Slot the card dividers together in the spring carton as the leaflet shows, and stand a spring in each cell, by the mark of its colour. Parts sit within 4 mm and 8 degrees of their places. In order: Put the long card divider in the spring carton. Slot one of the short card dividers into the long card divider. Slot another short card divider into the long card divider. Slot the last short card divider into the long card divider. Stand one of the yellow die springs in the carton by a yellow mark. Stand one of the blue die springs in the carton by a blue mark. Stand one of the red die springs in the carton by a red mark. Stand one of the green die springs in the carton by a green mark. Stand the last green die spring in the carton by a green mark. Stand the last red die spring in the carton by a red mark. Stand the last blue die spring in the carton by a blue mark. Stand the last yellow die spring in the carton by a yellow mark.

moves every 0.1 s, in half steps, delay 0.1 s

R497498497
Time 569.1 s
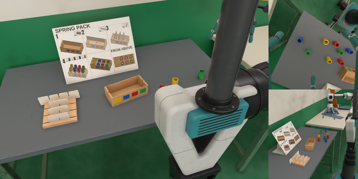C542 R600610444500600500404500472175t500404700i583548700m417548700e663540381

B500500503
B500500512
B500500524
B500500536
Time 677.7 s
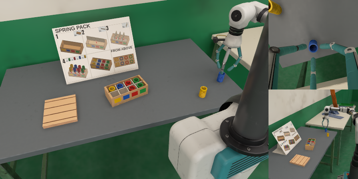C542 R611658464500600500554500584042t500473700i524514699m477514700e666591393

hold
hold
hold
R499496496
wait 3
R497506497
R497516497
R499522496
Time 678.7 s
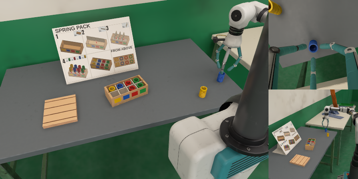C542 R611659464500600500554500584042t500473700i524514699m477514700e666592393

R500522498
hold
hold
hold
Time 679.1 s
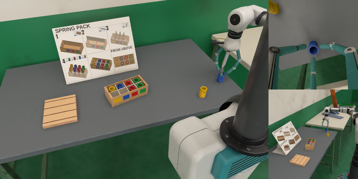C542 R611662464500600500554500584042t500473700i524514699m477514700e666592393

Rt500503500i498499500m503498500
Rt500505500i496498500m504497500
Rt500505500i496498500m504497500
Rt500505500i496498500m504498500
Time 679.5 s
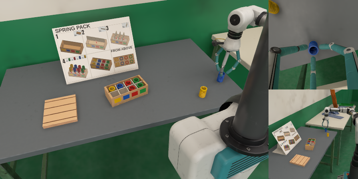C542 R611662464500600500554500584033t500478700i521512699m480511700e666592393

Rt500505500i496498500m505498500
Rt500505500i496498500m505498500
Rt500501500i496497500m505497500
Ri496497500m500500499
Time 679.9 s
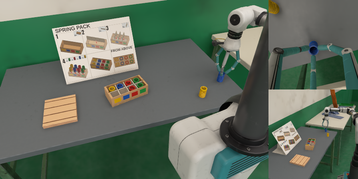C542 R611662464500600500554500584024t500482700i516509700m484509700e666592393

Rt500505498i495497498m506496497
Rt500509497i492496497m509495496
Ri492496497m509495498
Rt500506498i492496497m509495497
Rt500507498i491495497m511494497
Rt500509498i489494496m512493496
Rt500510497i488493495m514492495
Ri487493495
R500496498
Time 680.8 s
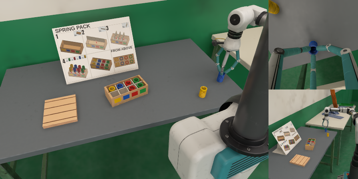C542 R611662464500600500554500584018t500485698i514508699m486508698e666592393

R500480498
R497456497t500508497i489494496m512493496
R490422494t500506498i491495497m510494497
R477400491e489480515
R445410486t500508498i490494496m511493496e478480528
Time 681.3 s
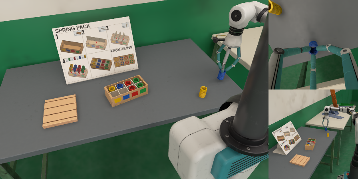C542 R610654464500600500554500584018t500485698i514508699m486508699e665590394

R413436477t500509497i488493495m513493495
R386468471t500510497i487492495m515492495
R375486468
R371494469
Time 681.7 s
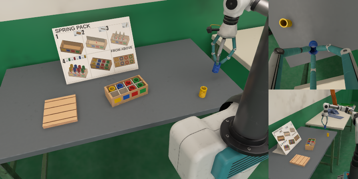C542 R595644460500600500554500584018t500485698i514508699m486508699e658588402

R371496467
R371496467e433498557
R373498466e427496556
R373496468e426492552
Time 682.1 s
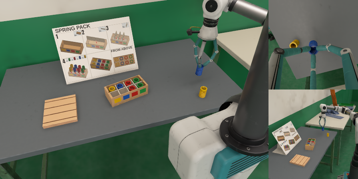C542 R572643455500600500554500584018t500485698i514508699m486508699e645588413

R373496468
R373496468
R373498466
R371498467
